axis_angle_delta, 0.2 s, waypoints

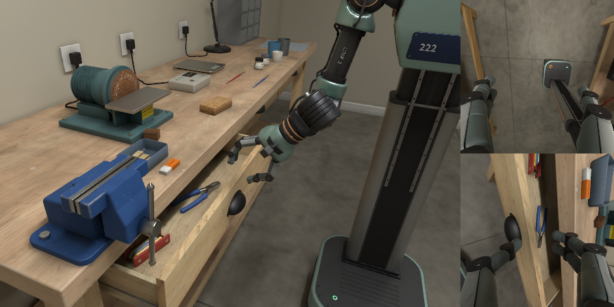R 400 -428 155, 4 -66 -75, -8 -75 65, 48, tips 0 -33 145, 12 32 147, -12 32 147. L 313 328 518, 0 0 -100, 0 -100 0, 126, tips 0 75 145, 12 -74 147, -12 -74 147. Camera 1059 -210 577, -82 -32 -48, -38 92 4

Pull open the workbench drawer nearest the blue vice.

right position: 0.0 -0.8 -1.2; rotation: 0.93 -0.21 0.32 11.1; gripper: 4.4; thumb: 0.0 0.3 0.0; index: 0.0 -0.3 0.0; middle: 0.0 -0.3 -0.1
left position: 0.0 0.0 0.0; rotation: 0.87 -0.49 -0.05 0.1
